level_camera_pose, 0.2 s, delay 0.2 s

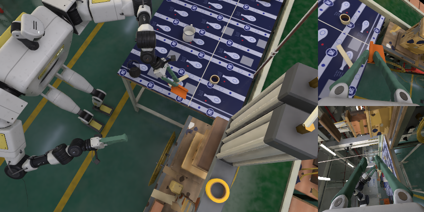R -195 1038 182, 98 0 19, 0 100 0, 26. L 84 1042 502, 61 74 -28, -21 -19 -96, 14. Camera 1223, -1 95 33, 100 1 0
R451759295598500519500600500026 L521760375561574472479481404014

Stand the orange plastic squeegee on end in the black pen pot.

R451760295598500519500600500026 L509756389542588480495480402000
